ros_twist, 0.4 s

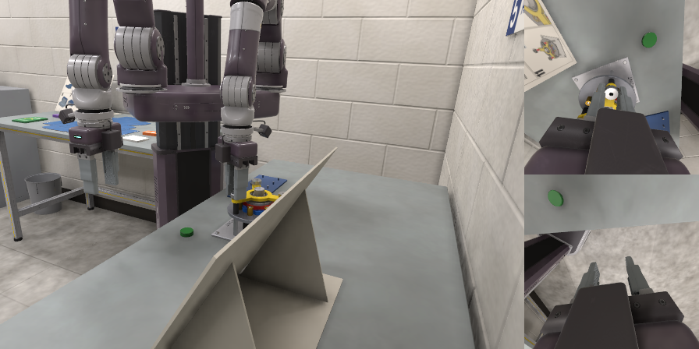R 294 -327 146, 0 0 -100, 70 -72 0, 50. L 374 -54 117, 0 0 -100, -99 -12 0, 25. Base. Camera 1067 -377 409, -83 47 -31, 48 88 4

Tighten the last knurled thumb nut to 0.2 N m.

right_twist: {linear: {x: 0.000, y: 0.000, z: 0.000}, angular: {x: 0.00, y: 0.00, z: 0.00}}
right_gripper: {position: 0.050}
left_twist: {linear: {x: 0.000, y: 0.000, z: 0.001}, angular: {x: -0.01, y: 0.01, z: -1.99}}
left_gripper: {position: 0.000}
cmd_vel: {linear: {x: 0.000, y: 0.000}, angular: {z: 0.000}}
